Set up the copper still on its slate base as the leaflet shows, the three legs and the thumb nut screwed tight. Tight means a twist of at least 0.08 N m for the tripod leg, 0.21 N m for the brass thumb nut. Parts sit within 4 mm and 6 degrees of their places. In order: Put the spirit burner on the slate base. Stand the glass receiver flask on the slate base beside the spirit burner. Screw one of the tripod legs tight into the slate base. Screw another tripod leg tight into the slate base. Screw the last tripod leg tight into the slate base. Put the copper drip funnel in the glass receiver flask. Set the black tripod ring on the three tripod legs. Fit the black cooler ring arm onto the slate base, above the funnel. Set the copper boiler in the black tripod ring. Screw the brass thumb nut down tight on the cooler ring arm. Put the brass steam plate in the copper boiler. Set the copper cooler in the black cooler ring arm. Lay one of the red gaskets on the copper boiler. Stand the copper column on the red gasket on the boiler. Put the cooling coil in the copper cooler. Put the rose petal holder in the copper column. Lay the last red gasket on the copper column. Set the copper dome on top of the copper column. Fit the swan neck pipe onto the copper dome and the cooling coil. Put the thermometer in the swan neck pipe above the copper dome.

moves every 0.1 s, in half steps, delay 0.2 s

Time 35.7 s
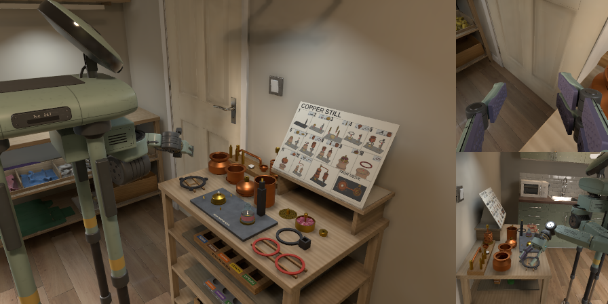C523 R450654616510553584599500488060e353622561

hold
R506490504
R514482508500500500474
R523480515496494500500
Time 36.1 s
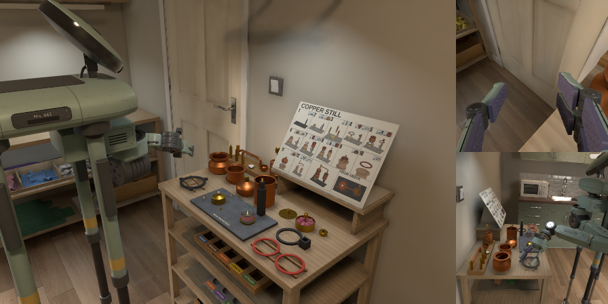C523 R451652616510553584599500488060e353622562

R528484519489488498500
R537488525477476496500
R542492527468464495500
R557492534462458495500e621448575
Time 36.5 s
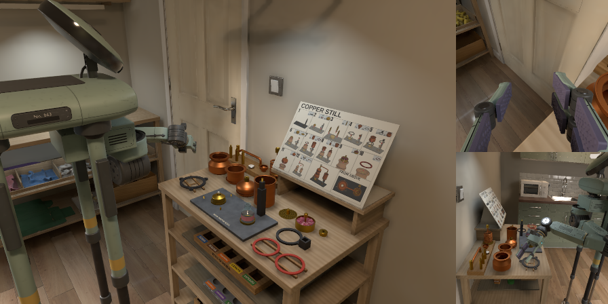C523 R456650620504560580600498497040e363620571

R568492539462456495500e625410560
R574486543462456495500e625398543
R574488543461456493500e624416529
R574486543465456485500e613458522
